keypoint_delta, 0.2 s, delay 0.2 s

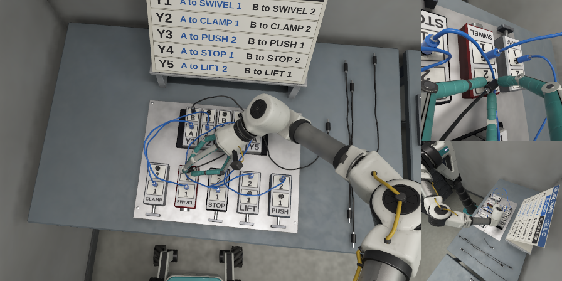R -64 1025 177, -67 66 -34, -69 -38 61, 19, tips 0 -16 199, 15 8 200, -14 8 200. Base. Camera 1083, -1 97 24, 100 1 0

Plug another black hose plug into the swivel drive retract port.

R511498486478495528501505518t500504499i494496498m505497498
